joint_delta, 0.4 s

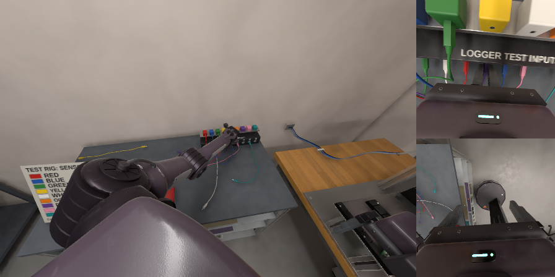R joints 148 46 -115 137 -74 39 -148, 325 -158 1238, 0 0 -100, -56 -83 0, 110. L joints 43 13 -9 31 4 -58 48, 679 399 859, 24 30 -92, 78 -63 0, 10. Torso joints 871. Base. Head 42 45. Camera 118 56 1584, 52 47 -71, 67 -74 0

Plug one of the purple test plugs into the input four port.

R499499500499500500500500 L500499500501500497500517 B500500500
